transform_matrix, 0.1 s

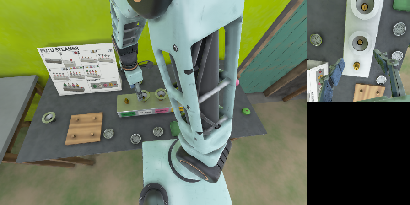R 370 192 988, 1 -1 -100, -91 -41 0, 82. Base. Head -4 60. Camera -14 129 1530, 50 -4 -87, -8 -100 0
matrix: 0.411 -0.911 0.009 0.370 -0.911 -0.412 -0.012 0.192 0.015 -0.003 -1.000 0.988; gripper: 0.082
base: 0.000 0.000 0.000
head: -0.078 1.050

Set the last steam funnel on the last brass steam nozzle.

matrix: 0.598 -0.801 0.030 0.364 -0.800 -0.599 -0.036 0.251 0.046 -0.003 -0.999 0.994; gripper: 0.088
